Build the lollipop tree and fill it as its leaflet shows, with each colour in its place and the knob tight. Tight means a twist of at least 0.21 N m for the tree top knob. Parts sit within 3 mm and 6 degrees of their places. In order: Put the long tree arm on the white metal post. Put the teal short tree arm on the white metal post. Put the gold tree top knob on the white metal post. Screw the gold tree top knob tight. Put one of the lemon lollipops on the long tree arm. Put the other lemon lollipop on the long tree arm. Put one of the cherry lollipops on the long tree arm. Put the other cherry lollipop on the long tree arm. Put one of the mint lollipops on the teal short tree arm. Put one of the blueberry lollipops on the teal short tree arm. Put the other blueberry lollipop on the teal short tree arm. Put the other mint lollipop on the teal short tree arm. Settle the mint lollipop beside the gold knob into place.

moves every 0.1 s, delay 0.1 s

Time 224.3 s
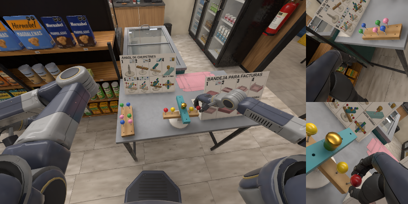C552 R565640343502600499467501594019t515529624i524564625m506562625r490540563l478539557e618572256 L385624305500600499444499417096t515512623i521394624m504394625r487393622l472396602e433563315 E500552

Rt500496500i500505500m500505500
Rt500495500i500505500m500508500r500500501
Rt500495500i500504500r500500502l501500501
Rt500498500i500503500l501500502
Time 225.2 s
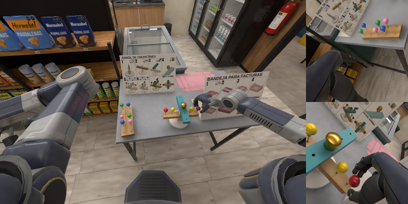C552 R565639343502600499467501594034t515522624i524571625m506571625r490540566l479539559e618571256 L385624305500600499444499417096t515512623i521394624m504394625r487393622l472396602e433563315 E500552

R492471498500499500500
R483468498500497500500e499480511
R471467498500495500500
R461474498500493500500
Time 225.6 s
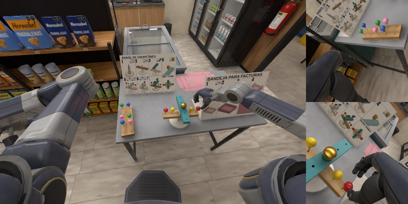C552 R561628343502600500465501594035t515521625i524572625m506572625r490540566l479539559e618565258 L385624305500600499444499417096t515512623i521394624m504394625r487393622l472396602e433563315 E500552

R453486497500491501500e490494529
R451495497500490501500
R451499497500490500500
R451501497500490500500e481504535
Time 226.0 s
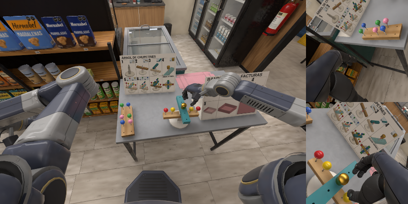C552 R539621342502600500452501588035t515521625i524572625m506572625r490540566l479539559e613562273 L385624305500600499444499417096t515512623i521394624m504394625r487393622l472396602e434563315 E500552

R451503498500491501500e478503535
R451508498500492501500e476506534
R450512497500492501500e471511534
R451515497500492500500e469514532
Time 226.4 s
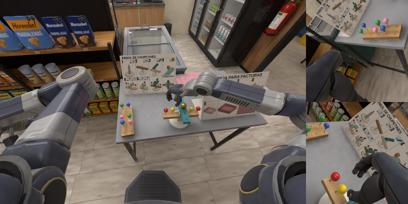C552 R520623342501600499441501581035t515521625i524572625m506572625r490540566l479539559e605563285 L385624305500600499444499417096t515512623i521394624m504394625r487393622l472396602e433563315 E500552

R452515497501493500500e468513529
R452515496501493501500e465511527
R451514495500493501500e463511525
R452514496500493501500e461512522
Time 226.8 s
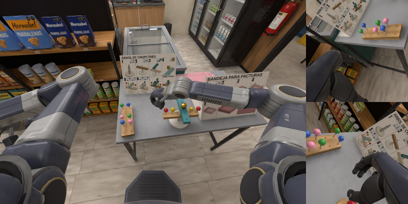C552 R496630341501600500431501573035t515521625i524572625m506572625r490540566l479539559e587569301 L385624305500600499444499417096t515512623i521394624m504394625r487393622l472396602e434563315 E500552

R453513497501493501500e460511519
R453513497501493501500e458509517
R452515497500493500500
R454515497500493500500
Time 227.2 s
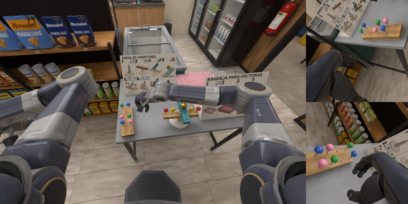C552 R475636340501600499424501565035t515521625i524572625m506572625r490540566l479539559e569574309 L385624305500600499444499417096t515512623i521394624m504394625r487393622l472396602e434563315 E500552

R459513497501493501500
R468512498501495501500e470506504
R480512499501497501500
R490509499
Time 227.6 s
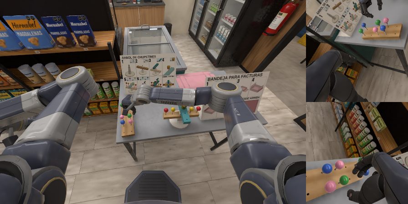C552 R458643340501600500419501558035t515521625i524572625m506572625r490540566l479539559e555577311 L385624305500600499444499417096t515512623i521394624m504394625r487393622l472396602e434563315 E500552

hold
hold
hold
hold
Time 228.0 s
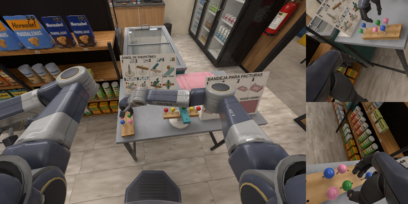C552 R456645340500600500418500558035t515521625i524572625m506572625r490540566l479539559e554578311 L385624305500600499444499417096t515512623i521394624m504394625r487393622l472396602e434563315 E500552

hold
hold
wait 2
R503506499
R503513499
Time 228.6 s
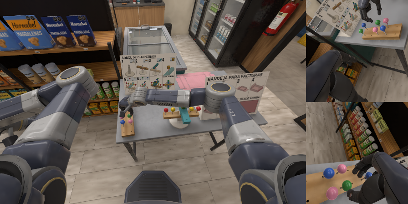C552 R456645340500600500418500558035t515521625i524572625m506572625r490540566l479539559e554578311 L385624305500600499444499417096t515512623i521394624m504394625r487393622l472396602e434563315 E500552

R503518499
R502518498
R502516498
R501513498
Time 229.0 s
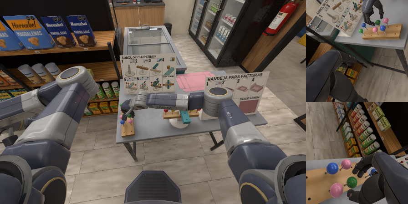C552 R457652340500600500418500558035t515521625i524572625m506572625r490540566l479539559e554582310 L385624305500600499444499417096t515512623i521394624m504394625r487393622l472396602e434563315 E500552

R502508499
Re499497501
R501499499
hold
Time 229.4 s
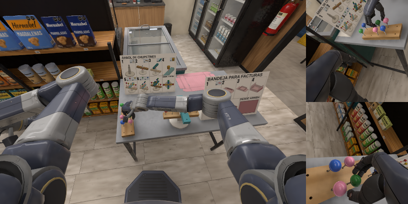C552 R457655340500600500418500558035t515521625i524572625m506572625r490540566l479539559e554584309 L385624305500600499444499417096t515512623i521394624m504394625r487393622l472396602e434563315 E500552

Rt500505500i500497501m500497501
R500499499t500506500i500491501m500496501
Rt500506500i500495500m500495500
R500499499t500506500i500494500m500494500
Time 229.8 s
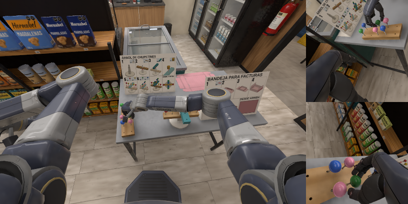C552 R457655340500600500418500558026t515526625i524566626m506568626r490540566l479539559e553583309 L385624305500600499444499417096t515512623i521394624m504394625r487393622l472396602e434563315 E500552

Rt500503499i500497499m500498499
Rm500499499r500500498l500500499
Rt500503499l500501498
Rr500500498
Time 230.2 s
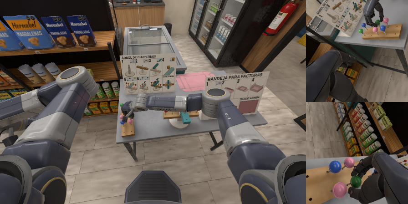C552 R457655340500600500418500558022t515527624i524564625m506566625r491540565l479539559e553583309 L385624305500600499444499417096t515512623i521394624m504394625r487393622l472396602e434563315 E500552

R501499499r499501498
R501499500
R501499502
R501499503
R501498502
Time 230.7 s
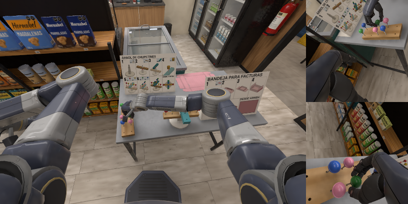C552 R457655340500600500418500558022t515528624i524564625m506566625r490541563l478540557e553583309 L385624305500600499444499417096t515512623i521394624m504394625r487393622l472396602e434563315 E500552

R501496500m500499500l501500499
R501493499
R501488499i500499500
R501483499m500499500
